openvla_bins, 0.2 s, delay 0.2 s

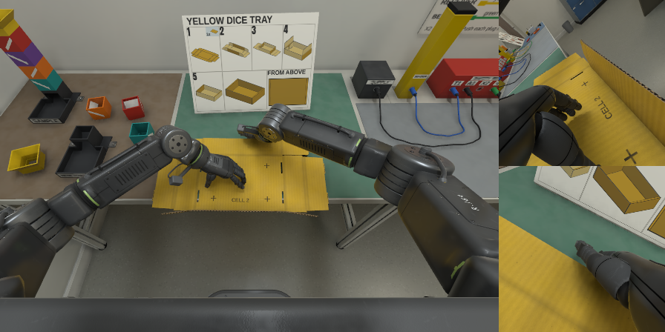R 2 -48 749, -29 71 64, -1 -67 74, 0, tips 54 80 67, 20 68 88, 4 70 94, -11 66 89, -27 58 76. L -70 54 666, 3 57 82, -100 1 3, 81, tips 13 10 103, 18 -89 104, 3 -90 105, -11 -90 102, -24 -88 86. Base. Head 0 57. Camera 1424, 0 -54 -84

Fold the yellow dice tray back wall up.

128 128 128 128 128 128 0 128 128 128 128 128 128 128 128 128 128 128 128 128 128 128 128 130 132 128 127 128 255 128 128 128 128 128 128 128 128 128 128 128 128 128 128 128 128 128 128 128 128
